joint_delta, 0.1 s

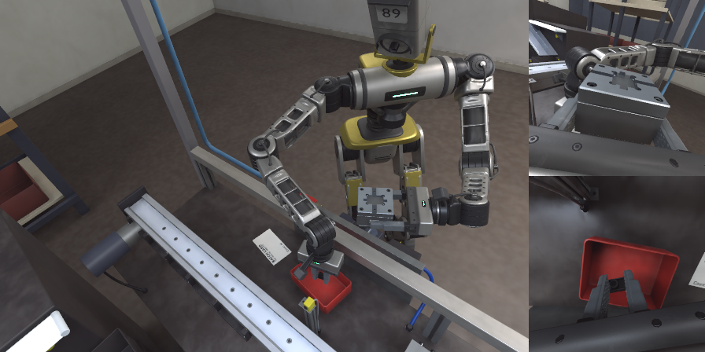R joints 81 51 -90 79 -97 80 59, 524 -325 94, 5 -3 -100, -50 -86 0, 22. L joints 51 -8 -29 68 -84 74 -61, 465 -176 296, -24 -97 -9, -97 24 0, 80. Torso joints 361. Camera 962 -362 967, -70 -9 -71, 4 99 -16

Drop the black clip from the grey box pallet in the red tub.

R477494500488491481499495 L498500501502503499498490 T502
